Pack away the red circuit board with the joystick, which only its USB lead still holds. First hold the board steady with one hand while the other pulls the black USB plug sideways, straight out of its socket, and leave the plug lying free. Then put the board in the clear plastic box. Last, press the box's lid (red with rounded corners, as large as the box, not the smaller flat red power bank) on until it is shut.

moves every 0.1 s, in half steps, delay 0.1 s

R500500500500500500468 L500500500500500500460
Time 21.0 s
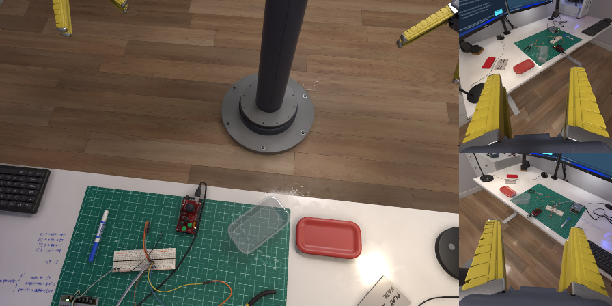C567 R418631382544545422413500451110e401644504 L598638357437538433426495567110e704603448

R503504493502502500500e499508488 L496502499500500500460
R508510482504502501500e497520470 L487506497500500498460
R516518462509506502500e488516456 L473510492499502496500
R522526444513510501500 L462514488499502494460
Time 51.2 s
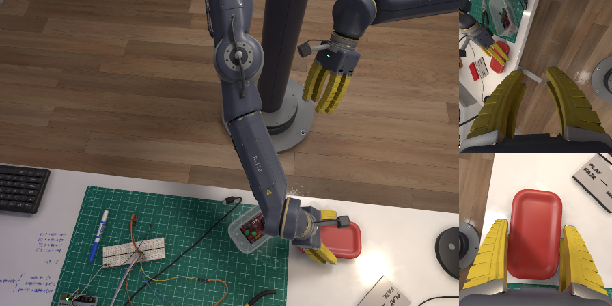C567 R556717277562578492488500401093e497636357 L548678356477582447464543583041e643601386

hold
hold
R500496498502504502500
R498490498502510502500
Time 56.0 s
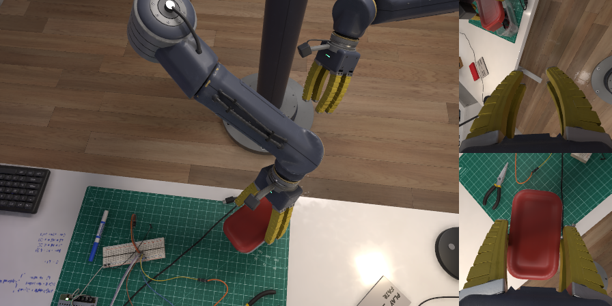C567 R507694284467585460442515580093e463602349 L548678356477582447464543583041e643601386

R498530500498500500500e508514500
R500528500
R503522495
R504514491
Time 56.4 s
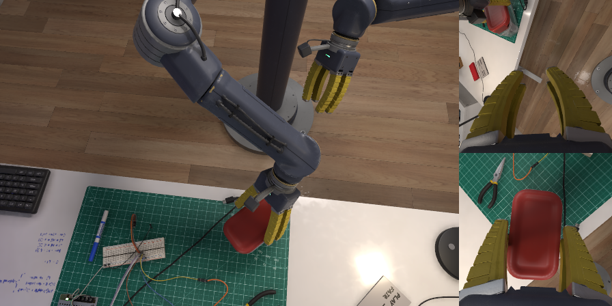C567 R507700284467585459442516580093e465605349 L548678356477582447464543583041e643601386

R507506494
R510502498498500500500
R513500501
R512502506500500502500
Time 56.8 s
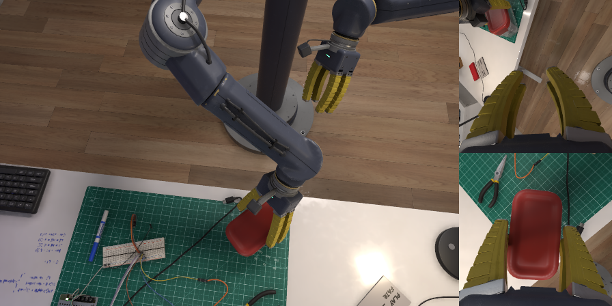C567 R509702283467584458442516580093e467607349 L548678356477582447464543583041e643601386

R507504505504500509500
R504506499507502515500
R506508499510502516500
R504508499508500517500
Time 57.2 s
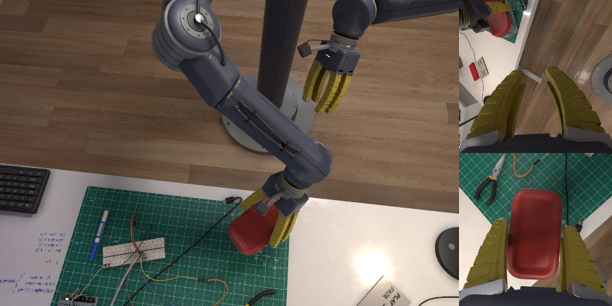C567 R510702283461583461441510580093e473608349 L548678356477582447464543583041e643601386

R502506500505500513500
R500502500503500505500
hold
R500500500
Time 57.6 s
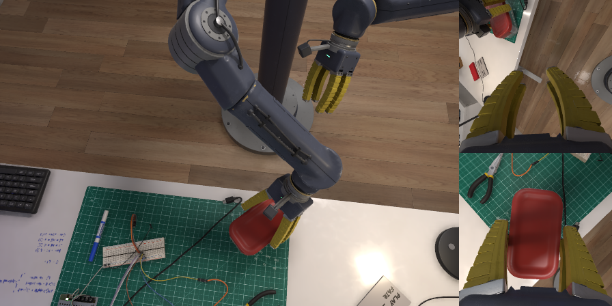C567 R511704283454581465441501581093e480609348 L548678356477582447464543583041e643601386

hold
hold
R500506500
R500510500
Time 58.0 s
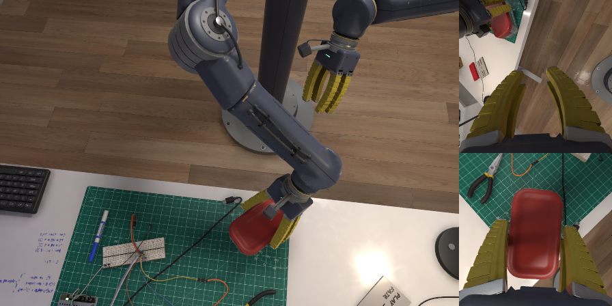C567 R511704283454581465441501581093e480609348 L548678356477582447464543583041e643601386

R500512500
R500516500
R500518500
R500520500
